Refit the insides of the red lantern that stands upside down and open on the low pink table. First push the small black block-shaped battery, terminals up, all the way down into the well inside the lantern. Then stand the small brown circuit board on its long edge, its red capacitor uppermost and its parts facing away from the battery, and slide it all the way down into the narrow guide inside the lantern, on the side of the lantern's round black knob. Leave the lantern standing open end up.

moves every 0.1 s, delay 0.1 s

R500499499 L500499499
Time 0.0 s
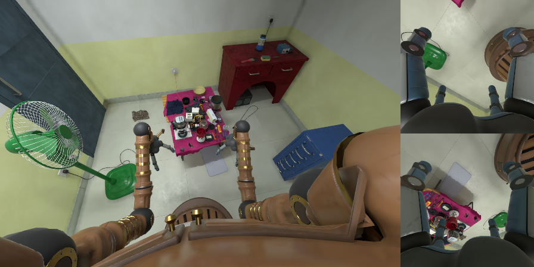C556 R552714360500600500402500481195t500390679i609500679m500609679r391500679e551672259 L419706350500600500598500519195t500610679i610500679m500390679r390500679e429670252

Ri503500499r497500499
Ri513500494r487500494
Ri523500489r477500489
Ri526500486r474500486
Ri521500486r479500486
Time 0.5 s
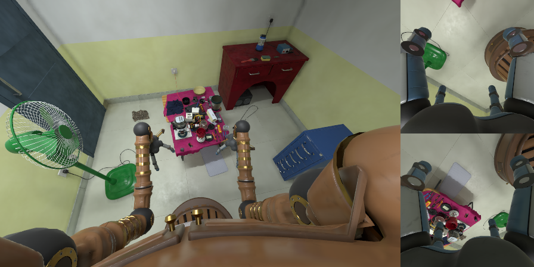C556 R552714360500600500402500481195t500390679i627500672m500609679r373500672e551672259 L419706350500600500598500519195t500610679i610500679m500390679r390500679e429670252

Ri514500489r486500489
Ri509500493r491500493
hold
hold
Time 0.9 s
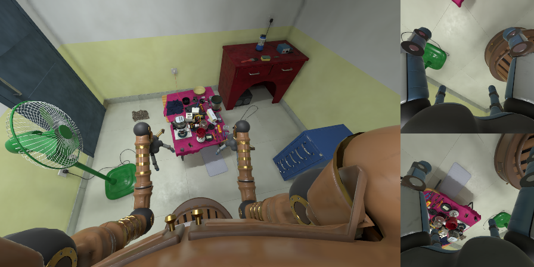C556 R552714360500600500402500481195t500390679i646500658m500609679r354500658e551672259 L419706350500600500598500519195t500610679i610500679m500390679r390500679e429670253

Li503500499r497500499
Li513500495r487500495
Li523500489r477500489
Li529500483r471500483
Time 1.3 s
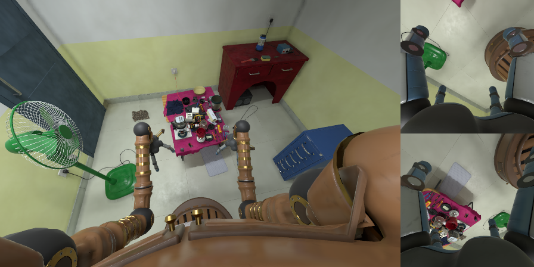C556 R552714360500600500402500481195t500390679i645500659m500609679r355500659e551672259 L419706350500600500598500519195t500610679i618500676m500390679r382500676e429670253

Li523500484r477500484
Li513500490r487500490
Li505500495r495500495
Li504500496r496500496
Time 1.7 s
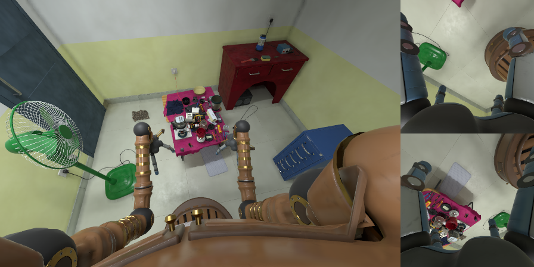C556 R552714360500600500402500481195t500390679i645500659m500609679r355500659e551672259 L419706350500600500598500519195t500610679i643500661m500390679r358500661e429670253

Rt500501500 Li503500497m500501500r497500497
R488495505500506501500t500506500m500494500 L495491501505501500500t500494500m500506500
R470489513501516502500t500512500m500489500 L487476503512503501500t500488500m500512500
R459485518501522503500t500511500m500489500 L482468504517504501500t500488500m500512500
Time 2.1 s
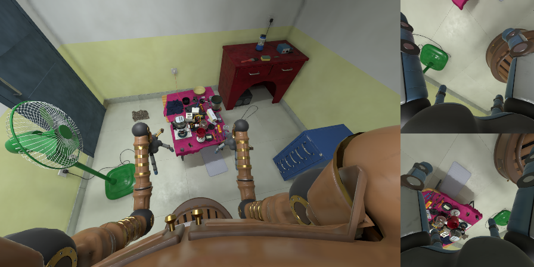C556 R548713361499600500401499489191t500395679i645500659m500605679r355500659e551672260 L418703351500600506598499518191t500606679i643500661m500395679r357500661e428670251

R457484519501524503500t500509500m500489500 L481467504518504501500t500491500m500511500
R456484519501523503500t500506500m500489500 L482467504518505501500t500494500m500511500
R457484519501523504500t500505500m500489500 L482467504518505501500t500495500m500511500
R457484519501523504500t500505500m500489500 L482467505518504501500t500495500m500511500
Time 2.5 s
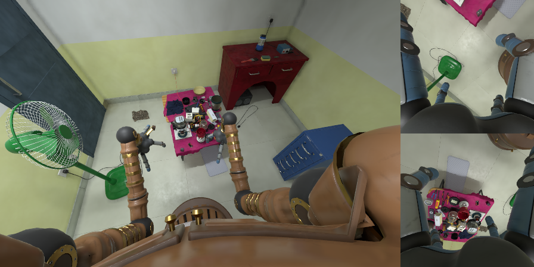C556 R528706371496600503403495525164t500407679i645500659m500591679r355500659e548671270 L410688355500595533599497510163t500593679i643500660m500410679r357500661e430671244

R457484519501523504500t500507500m500489500 L481467505518504501500t500493500i503500497m500511500
R457484518501523504500t500508500m500489500 L481467505518504502500t500492500m500511500
R458484519501523504500t500508500m500489500 L481467504518504502500t500492500m500511500
R458484519499522504500t500508500m500489500 L482467505518504501500t500492500m500512500
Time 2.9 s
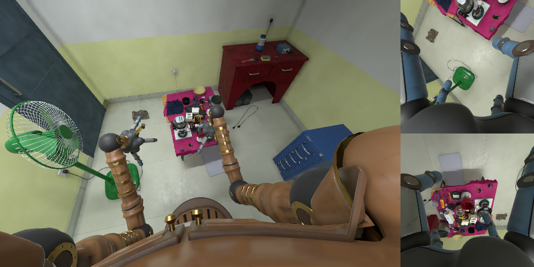C556 R509699380492600506420490559142t500416679i645500659m500577679r355500659e542669281 L401673358501582557600497502141t500584679i642500661m500423679r357500661e431672237

R457483519497522505500t500508500m500489500 L482468505518504501500t500492500m500512500
R458484519496523505500t500508500m500488500 L482468505518505501500t500492500m500512500
R459484519496522505500t500508500m500488500 L482468505518505501500t500492500m500512500
R459484519496522506500t500508500m500488500 L486476504514503501500t500492500m500512500
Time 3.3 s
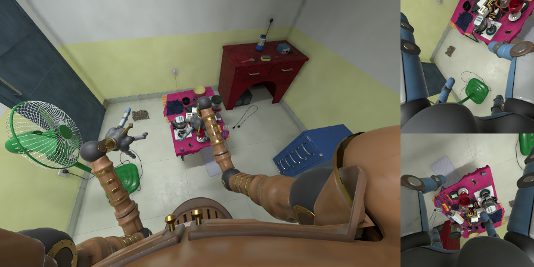C556 R489693388488599504446490584118t500426679i645500659m500564679r355500659e534664294 L393658361505565576600499495117t500574679i642500661m500437679r357500660e431672233

R458484519495522506500t500511500m500487500 L494489501t500489500m500512500
R459484519495522505500t500512500m500487500 L500498499502500500500t500488499m500513498
R460484519496522505500t500512500m500487500 Lt500488499m500513493
R459484518496522506500t500513500m500487500 Lt500488500m500512490
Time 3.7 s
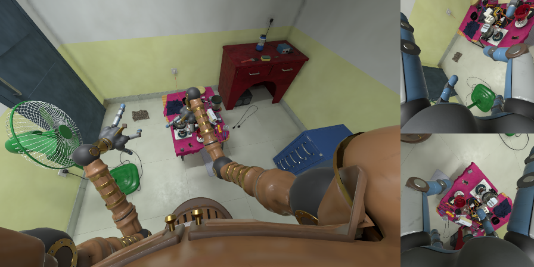C556 R470686397482598501479495598089t500439679i645500659m500549679r355500659e523656306 L391653362506558582600500493088t500561679i642500661m500452678r357500660e431672232

R459484518496522506500t500513499m500487499 Lt500489500m500511486
R471488513497516504500t500513499m500486499 Lt500489498m500511490
R489494505499507502500t500513500m500492500 Lt500488492m500504495
Rt500511500m500495500 Lt500490490m500504499
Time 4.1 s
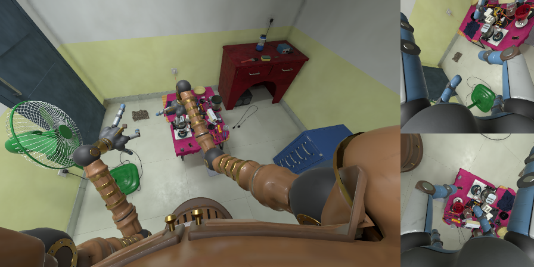C556 R455680404477597501507501600057t500456679i645500659m500533679r355500659e513647314 L391653362506557582600500493059t500546677i642500661m500467664r357500660e432672231

Rt500511500m500496500 Lt500490488
Rt500503500m500498499 Lt500490494m500503499r497500497
Rt500505498i499500500m500489496r501500500 Lt500495500i502500498m500508496r499500499
Rt500502500i501500499m500499500r499500499 L501499500t500503503i504500496m500501500r497500497
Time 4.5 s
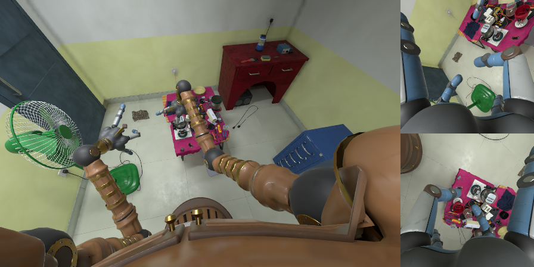C556 R455680404476597502507500600042t500466679i645500659m500528678r355500659e512647314 L391653362506557582600500493042t500532665i642500661m500470663r358500661e432672231

Rt500504500 Lt500500497m500499501
R502499499 L502499499t500498495
Rt500501500m500499500 Lt500496496
Rt500507497i500500499m500488495r500500499 Lt500497498i503500497m500506497r497500497
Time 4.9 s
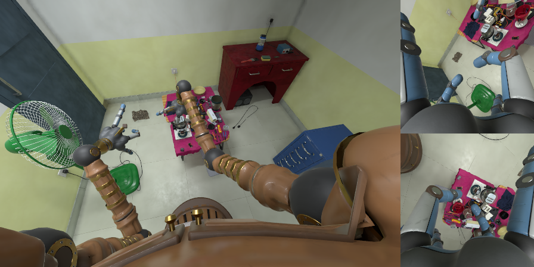C556 R455680404476597502507500600037t500470678i644500660m500527679r356500660e513648314 L391653362506557582600500493041t500532663i641500662m500471663r358500662e432672231

Rt500502500i502500498m500501500r498500498 Lt500498500i505500496m500499500r495500496
Rt500502499i502500498m500497498r498500498
R501501500t500498502i505500496m500507503r495500496 L501501499
R501504500e497504500 L501504499i504500496e499506503
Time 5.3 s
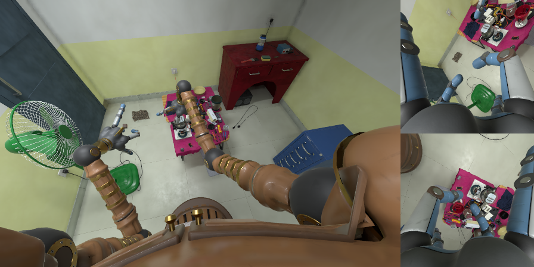C556 R455680404476597502507500600030t500473677i642500661m500523677r358500661e513648314 L391653362506557582600500493038t500530663i643500660m500471662r357500660e432672231

R501508499i504500496r496500496e497509500 L501508499e499511503
R501512499e499513501 L501512500i503500497e498514503
R501515500i501500499r499500499e500515501 L501515500i504500496e499516502
R501518499e500518501 L501518499i503500497e499519502
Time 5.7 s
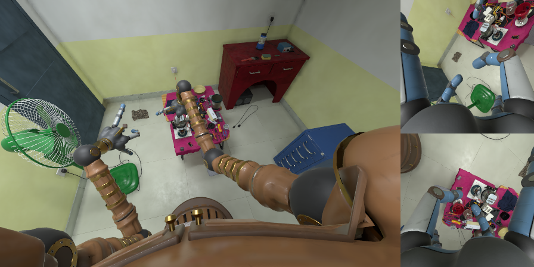C556 R455680404476597502507500600036t500472679i646500658m500527679r354500658e512647313 L391653362506557582600500493039t500530663i643500660m500470663r356500659e432671232

R501521499e500520501 L501521499e500520500
R501524499e500520500 L502524499e501520499
R501523499e500520500 L501522499i503500497e500520500
R501521499e500520501 L501520499e499520501
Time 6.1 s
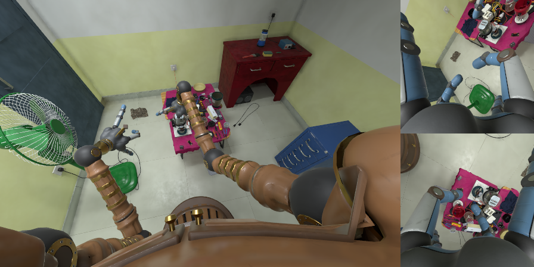C556 R455682404476597501507500600036t500472679i646500657m500528679r354500657e512647313 L391655362506558582600500493039t500530663i642500661m500470663r356500659e432671231

R501519500e500519501 L501519499i503500497e499520502
R501518500e500519501 L501519499i503500497e499520502
R501519500e500519501 L501519500i503500497e499520502
R501520499e500519501 L501519500i503500497e499520502
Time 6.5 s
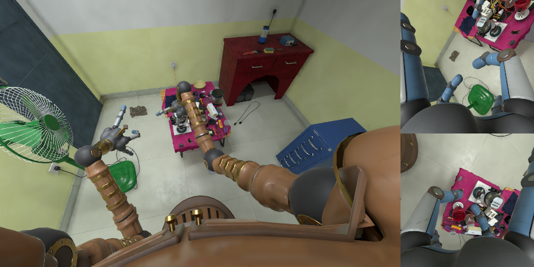C556 R455682404476597502507500600036t500472679i646500657m500528679r354500657e512648313 L391655362506557582600500493039t500530663i640500663m500470663r356500659e432672230

R501518499e500519501 L501518499i503500497e499520502
R501519499e500519501 L501519499i503500497e499520502
R501519500e499519501 L501518499e499520502
R501518500e499519501 L501518499i505500496e499520503
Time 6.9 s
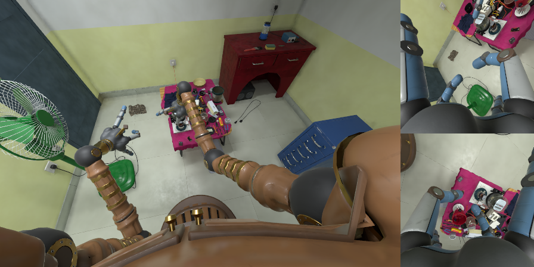C556 R455682404476597502507500600036t500472679i646500657m500528679r354500657e512647313 L391655362506557582600500493039t500530663i637500665m500470663r356500659e432671231

R501519499e500519501 L501519499e499520502
R501519499e500519501 L501519500e499520502
R501518499e500519501 L501518500i505500496e499520502
R500519500e500519501 L501519499i505500496e499520501
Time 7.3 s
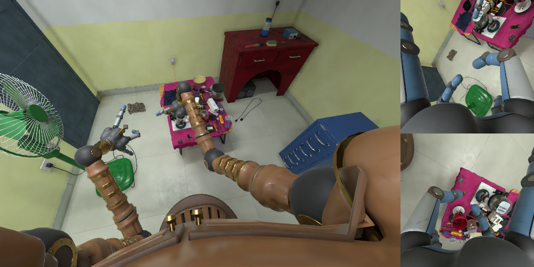C556 R455682404476597502507500600036t500472679i646500657m500528679r354500657e512647313 L391655362506557582600500493039t500530663i642500661m500470663r356500659e432671231

R501520500e500519501 L501519499e499520501
R501518499e500519501 L501518499e499520502
R501519499e500519501 L501519499e499520502
R501519499e499519501 L501519500i502500498e499520502
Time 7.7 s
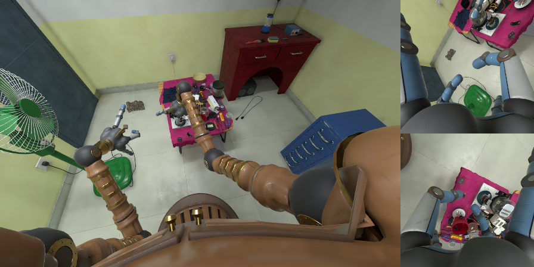C556 R455682404476597502507500600036t500472679i646500657m500528679r354500657e512647313 L391655362506557582600500493039t500530663i644500659m500470663r356500659e432671231

R501519500e499519501 L501519500e499520502
R500519500e500519501 L501520499e500520501
R500520499e500520501 L501520499i503500497e500520501
R501519499e500520501 L500519499e499520502
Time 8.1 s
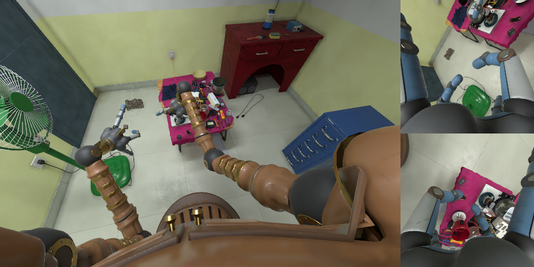C556 R455682404476597502507500600036t500472679i646500657m500528679r354500657e512648313 L391655362506557582600500493039t500530663i644500660m500470663r356500659e432672231

R501519499e500520501 L501518500e499520502
R501519500e500519501 L501519500e499520502
R501519500e500519501 L501519499e499520501
R501519500e500519501 L500519499e499520501
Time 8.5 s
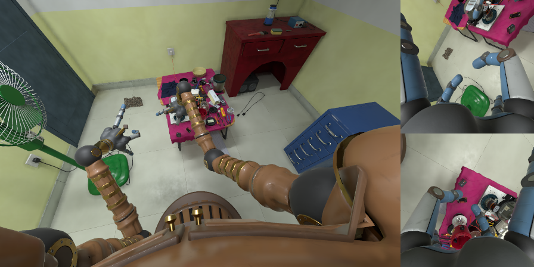C556 R455682404476597502507500600036t500472679i646500657m500528679r354500657e512647313 L391655362506557582600500493039t500530663i644500660m500470663r356500659e432671231

R500519499e500519501 L501518499e499520502
R500519499e499519501 L501519500e499520502
R501518500e499519501 L501519500e499520502
R501517500e499519501 L501517499e499520503
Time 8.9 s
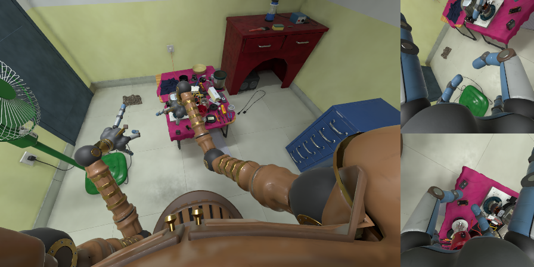C556 R455682404476597502507500600036t500472679i646500657m500528679r354500657e512648313 L391655362506557582600500493039t500530663i644500660m500470663r356500659e432672231

R501514499e499519502 L501513499e498520505
R501510499e499514502 L500510499e498516505
R501506500e500508501 L500507500e498509503
R500503499 L501503500
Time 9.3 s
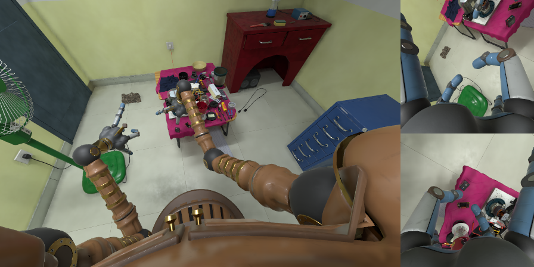C556 R455680404476597502507500600036t500472679i646500657m500528679r354500657e512647314 L391653362506557582600500493039t500530663i644500660m500470663r356500659e432672232

hold
hold
R501500500
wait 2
R499509498
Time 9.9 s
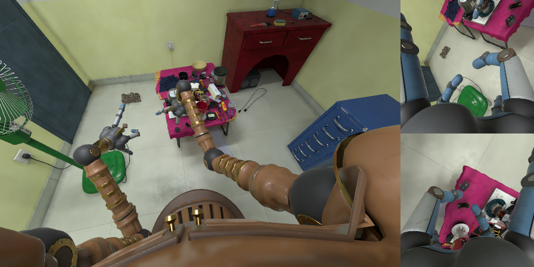C556 R455680404476597502507500600036t500472679i646500657m500528679r354500657e512647314 L391653362506557582600500493039t500530663i644500660m500470663r356500659e432672232

R496523496
R494532494500501500500
R493534494
R495525495
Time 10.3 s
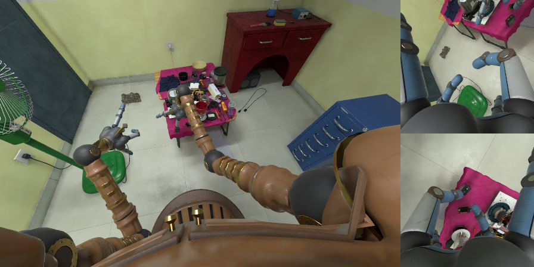C556 R454687404476597501507501600036t500472679i646500657m500528679r354500657e512649311 L391653362506557582600500493039t500530663i644500660m500470663r356500659e432672232

R499510498
R501501499
hold
hold
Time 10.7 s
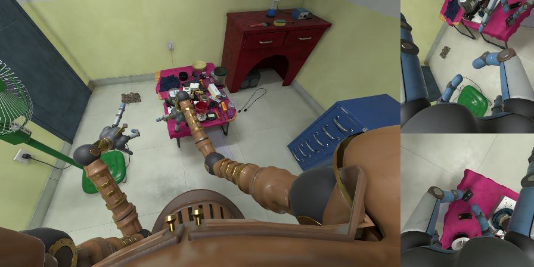C556 R452696402476597502508500600036t500472679i646500657m500528679r354500657e513651310 L391653362506557582600500493039t500530663i644500660m500470663r356500659e432672232

R500503500
R498508500
R498511500
R498510500501501500500
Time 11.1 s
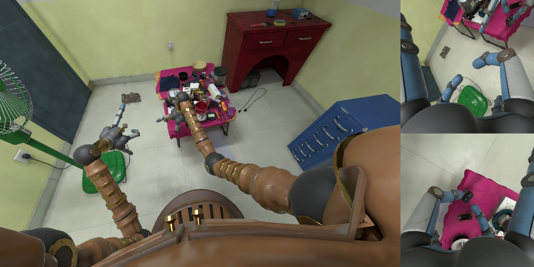C556 R452698402476597501508500600036t500472679i646500657m500528679r354500657e513651309 L391653362506557582600500493039t500530663i644500660m500470663r356500659e432672232

R498509500
R498509500
R499506500
hold
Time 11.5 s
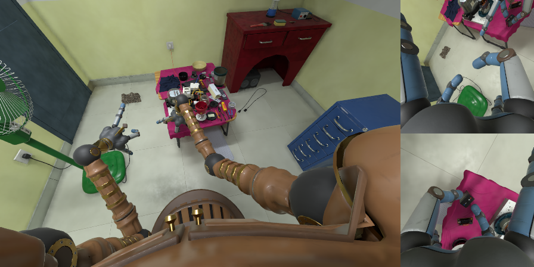C556 R451703402476597502509500600036t500472679i646500657m500528679r354500657e513651309 L391653362506557582600500493039t500530663i644500660m500470663r356500659e432672232

hold
Rt500503500m500496500
Rt500509500m500491500
Rt500502499i499500501m500497498r501500501
Rt500506497i496500504m500490495r504500504
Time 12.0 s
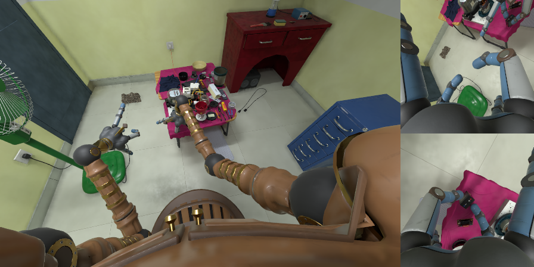C556 R450703402476597502509500600029t500475679i646500657m500524679r354500657e513651309 L391653362506557582600500493039t500530663i644500660m500470663r356500659e432672232

Rt500504500i499500500m500496500r501500500
Rt500502501i501500499m500499502r499500499
Rt500498500i502500498m500501500r498500498
Rt500502497i497500503m500493494r503500503
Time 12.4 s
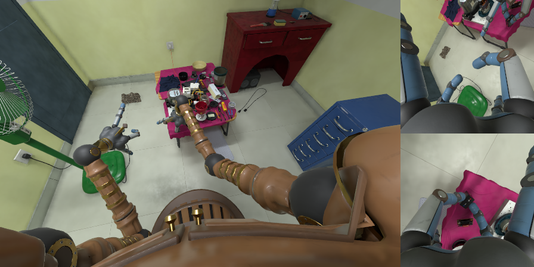C556 R450703403476597502509500600020t500480679i644500659m500520679r356500659e513651309 L391653362506557582600500493039t500530663i644500660m500470663r356500659e432672232

Rt500508495i492500506m500488492r508500506
Rt500512495i492500506m500485493r508500506
Ri492500506r508500506
Ri492500506r508500506
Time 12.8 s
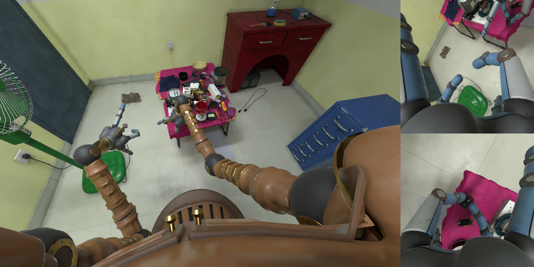C556 R450703402476597502509500600017t500481677i639500663m500517676r362500663e513651309 L391653362506557582600500493039t500530663i644500660m500470663r356500659e432672232

Ri492500505r508500505
Ri492500505m500486492r508500505
Ri492500505r508500505
R501495500i492500505r508500505
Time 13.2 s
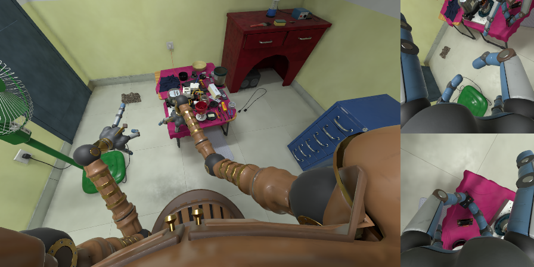C556 R450703403476597502509500600016t500481678i629500670m500517677r371500670e513651309 L391653362506557582600500493039t500530663i644500660m500470663r356500659e432672232

R503476500500502501500i491500505r509500505
R507457501500504501500i492500504r508500504
R516452504500509500500
R524455507499514499500i496500502r504500502
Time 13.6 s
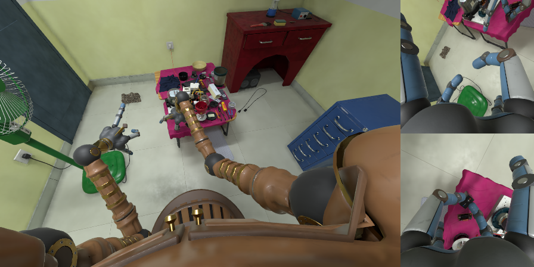C556 R452693403476597504512499599016t500481678i619500675m500517677r381500675e513651309 L391653362506557582600500493039t500530663i644500660m500470663r356500659e432672232

R528458508499516500500
R530461508500518500500
R533467509499520500500
R535474510499521500500
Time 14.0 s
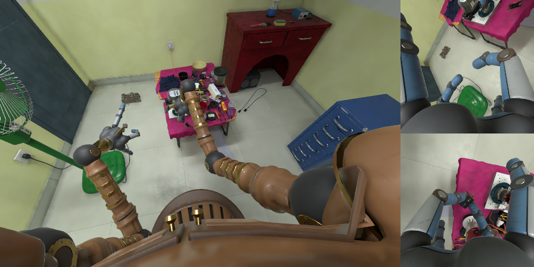C556 R464675406477597509536499593016t500481678i616500677m500517677r384500677e513650311 L391653362506557582600500493039t500530663i644500660m500470663r356500659e432672232

R536480510500521499500
R535484509500520499500
R531486509500518500500e499497504
R528486509500517500500e488494501
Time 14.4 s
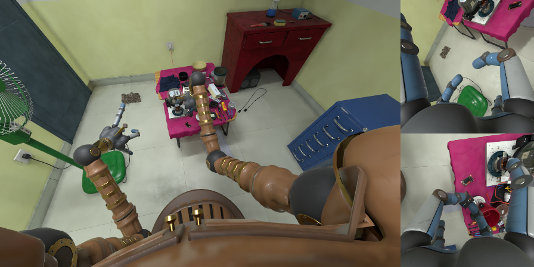C556 R479666411481597516563500577016t500481678i616500677m500517677r385500677e515650313 L391653362506557582600500493039t500530663i644500660m500470663r356500659e432672232

R528486508500517499500e475490499
R531486508500519499500e473488500
R526488506500517499500e481490502
R514494503e491494502
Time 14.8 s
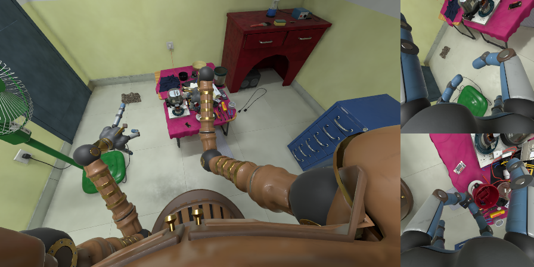C556 R493660415485597520582501557016t500481678i616500677m500517677r385500677e507646312 L391653362506557582600500493039t500530663i644500660m500470663r356500659e432672232

R504498500500502499500
hold
R500499500500500499500
hold
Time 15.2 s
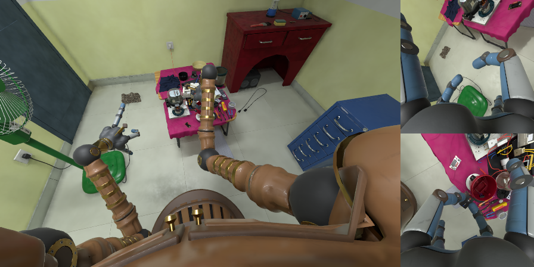C556 R496658416487597521586500550016t500481678i616500677m500517677r385500677e505645313 L391653362506557582600500493039t500530663i644500660m500470663r356500659e432672232

hold
R501499512
R502499524500499500500
R503500528
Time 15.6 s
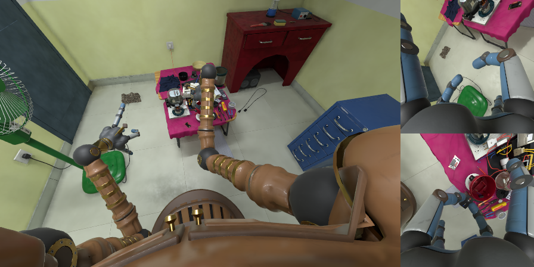C556 R496658418488597521586500550016t500481678i615500677m500517677r385500677e504643315 L391653362506557582600500493039t500530663i644500660m500470663r356500659e432672232

R503500528
R503503526500499500500
R502507523
R502514514500500500500
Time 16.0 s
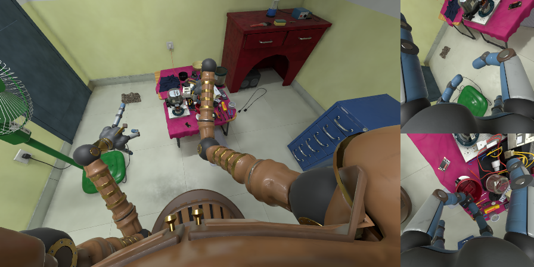C556 R497659431488597519586500552016t500481678i615500677m500517677r385500677e505636324 L391653362506557582600500493039t500530663i644500660m500470663r356500659e432672232

R501519504
R501518500
R501515499
R501508499
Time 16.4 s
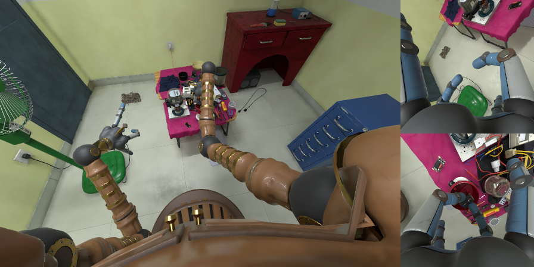C556 R498667434489598519586500552016t500481678i615500677m500517677r385500677e506636324 L391653362506557582600500493039t500530663i644500660m500470663r356500659e432672232

R500502499
R500499499
hold
hold
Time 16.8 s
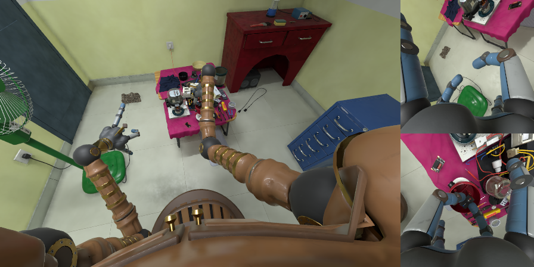C556 R497669434488597519586500552016t500481678i615500677m500517677r385500677e507637323 L391653362506557582600500493039t500530663i644500660m500470663r356500659e432672232

R501501499
R501504499
R501505499
R501505499
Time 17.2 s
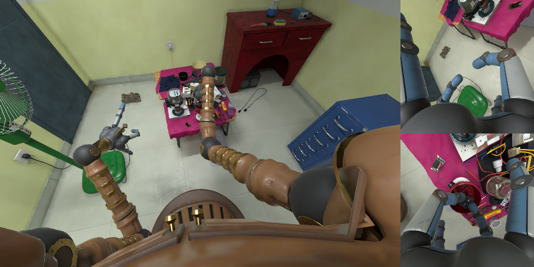C556 R498670434488597519586500552016t500481678i615500677m500517677r385500677e507638323 L391653362506557582600500493039t500530663i644500660m500470663r356500659e432672232

R500504499
R500504499
R501504499
R501503499
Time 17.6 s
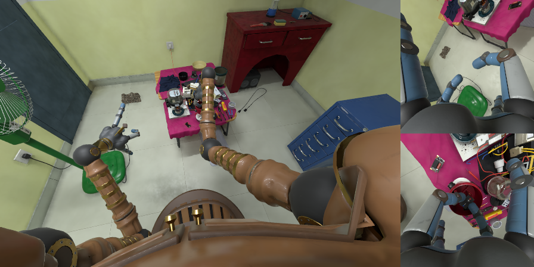C556 R498673434488597519586500552016t500481678i615500677m500517677r385500677e507639322 L391653362506557582600500493039t500530663i644500660m500470663r356500659e432672232

hold
hold
R500498500t500509495m501488494
R500497500t500504498m500495498
Rt500499500m500501500
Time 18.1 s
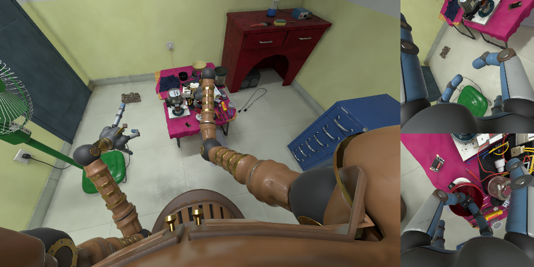C556 R498674434488597519586500552016t500481678i615500677m500517677r385500677e507639322 L391653362506557582600500493039t500530663i644500660m500470663r356500659e432672232

R501498499
R501494499t500499500m500501499
R501490499t500501500i530500480m500499500r470500480
R502489496t500505498i526500484m500493497r474500484
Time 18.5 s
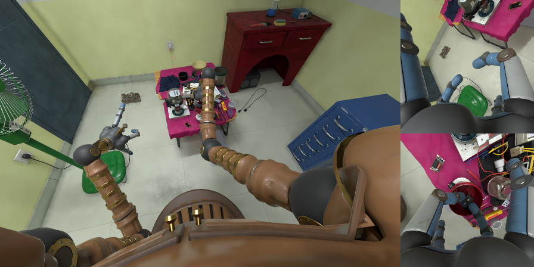C556 R498672434488597519586500552019t500480678i615500677m500519677r385500677e507639322 L391653362506557582600500493039t500530663i644500660m500470663r356500659e432672232

R503492493t500509495i513500492m500487493r487500492
R503496495t500502501i510500492m500500502r490500492
Rt500499503m500503504
R500499500t500498503i507500494m500504505
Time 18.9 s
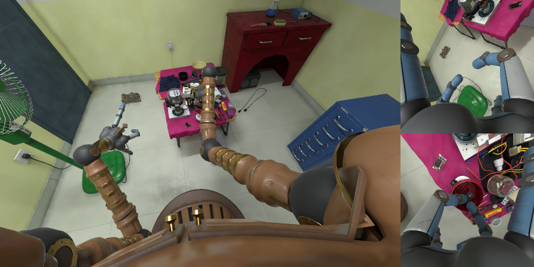C556 R498669432488597519586500552005t500486675i639500663m500511674r361500663e507639322 L391653362506557582600500493039t500530663i644500660m500470663r356500659e432672232

Rt500503501m500498502
Rt500504500m500496500
Rt500505500m500495500
Rt500505500m500494500
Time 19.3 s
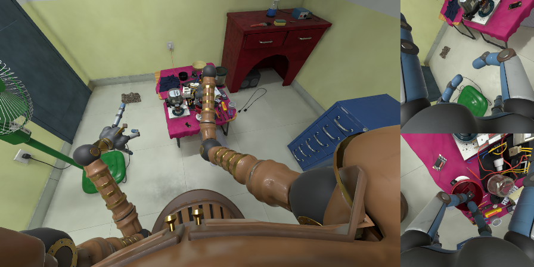C556 R498669432488597519586500552008t500486679i646500657m500514679r354500657e507639322 L391653362506557582600500493039t500530663i644500660m500470663r356500659e432672232

R501500499t500505500m500495500
R501502499t500505500m500495499
R501504499t500503498i499500501m500494497r501500501
R501505500t500508495i495500504m500486492r506500505
